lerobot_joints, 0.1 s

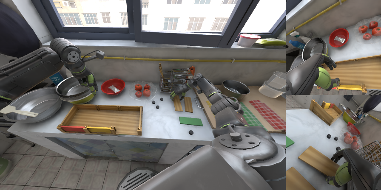R joints 38 56 -24 45 97 -83 -91, 463 -516 26, 0 1 -100, 47 88 1, 51, tips 15 14 125, 24 79 125, 7 79 125, -10 42 56, -22 42 51. L joints 96 19 -81 80 77 -91 58, 540 39 270, -31 1 -95, -95 4 31, 34, tips 15 -22 124, 24 -71 125, 6 -71 125, -10 -41 66, -21 -39 59. Torso joints 419. Base. Head -25 45. Camera 97 -37 611, 64 -30 -71, -42 -91 0
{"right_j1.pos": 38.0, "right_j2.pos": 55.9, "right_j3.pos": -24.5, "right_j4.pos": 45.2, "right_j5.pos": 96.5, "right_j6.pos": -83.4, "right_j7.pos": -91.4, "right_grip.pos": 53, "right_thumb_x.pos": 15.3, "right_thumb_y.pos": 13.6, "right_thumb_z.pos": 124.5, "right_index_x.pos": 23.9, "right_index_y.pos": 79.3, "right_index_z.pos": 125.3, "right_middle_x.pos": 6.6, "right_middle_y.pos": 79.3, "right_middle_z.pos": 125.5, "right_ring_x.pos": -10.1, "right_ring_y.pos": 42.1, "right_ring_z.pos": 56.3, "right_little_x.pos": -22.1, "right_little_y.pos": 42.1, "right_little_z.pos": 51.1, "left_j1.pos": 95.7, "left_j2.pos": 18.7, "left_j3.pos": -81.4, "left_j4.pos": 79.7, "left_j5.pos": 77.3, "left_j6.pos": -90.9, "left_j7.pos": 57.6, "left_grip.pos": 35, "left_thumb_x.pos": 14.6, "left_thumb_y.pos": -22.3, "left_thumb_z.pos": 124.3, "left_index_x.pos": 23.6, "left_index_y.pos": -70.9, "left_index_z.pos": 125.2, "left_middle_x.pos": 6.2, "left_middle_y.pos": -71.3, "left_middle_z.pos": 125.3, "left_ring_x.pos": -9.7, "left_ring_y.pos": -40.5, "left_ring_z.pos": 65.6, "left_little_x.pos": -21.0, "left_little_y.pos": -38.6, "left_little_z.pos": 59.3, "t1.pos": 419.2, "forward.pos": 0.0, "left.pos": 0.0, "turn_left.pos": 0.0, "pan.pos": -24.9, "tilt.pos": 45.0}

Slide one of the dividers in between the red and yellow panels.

{"right_j1.pos": 38.4, "right_j2.pos": 56.3, "right_j3.pos": -24.3, "right_j4.pos": 45.5, "right_j5.pos": 96.6, "right_j6.pos": -84.0, "right_j7.pos": -91.0, "right_grip.pos": 38, "right_thumb_x.pos": 16.1, "right_thumb_y.pos": 24.6, "right_thumb_z.pos": 123.5, "right_index_x.pos": 23.5, "right_index_y.pos": 74.0, "right_index_z.pos": 124.7, "right_middle_x.pos": 6.5, "right_middle_y.pos": 73.8, "right_middle_z.pos": 124.5, "right_ring_x.pos": -10.5, "right_ring_y.pos": 41.7, "right_ring_z.pos": 56.8, "right_little_x.pos": -21.8, "right_little_y.pos": 42.2, "right_little_z.pos": 50.9, "left_j1.pos": 95.7, "left_j2.pos": 18.7, "left_j3.pos": -81.5, "left_j4.pos": 79.7, "left_j5.pos": 77.3, "left_j6.pos": -90.9, "left_j7.pos": 57.5, "left_grip.pos": 36, "left_thumb_x.pos": 14.6, "left_thumb_y.pos": -22.4, "left_thumb_z.pos": 124.3, "left_index_x.pos": 23.6, "left_index_y.pos": -70.9, "left_index_z.pos": 125.2, "left_middle_x.pos": 6.2, "left_middle_y.pos": -72.1, "left_middle_z.pos": 125.2, "left_ring_x.pos": -9.8, "left_ring_y.pos": -40.5, "left_ring_z.pos": 65.2, "left_little_x.pos": -20.7, "left_little_y.pos": -38.6, "left_little_z.pos": 59.4, "t1.pos": 419.3, "forward.pos": -0.1, "left.pos": 0.0, "turn_left.pos": 0.0, "pan.pos": -24.9, "tilt.pos": 45.0}
